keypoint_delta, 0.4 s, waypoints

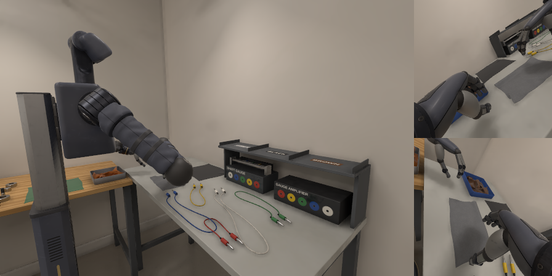R -230 345 1043, -6 99 14, 11 -13 99, 90, tips 15 -6 124, 21 99 126, 4 99 126, -13 100 121, -28 99 105. L -409 350 1248, 49 87 -5, -84 46 -27, 25, tips 15 -27 125, 21 -67 126, 4 -67 126, -13 -67 122, -28 -70 109. Base. Camera 432, 0 15 99, 100 2 0

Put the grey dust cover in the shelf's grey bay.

R480526573560492479455512467t500500500i500500500m500500500r500500500l500500500 L473514511523492504526477498t500500500r500500499l500500500 B500500500
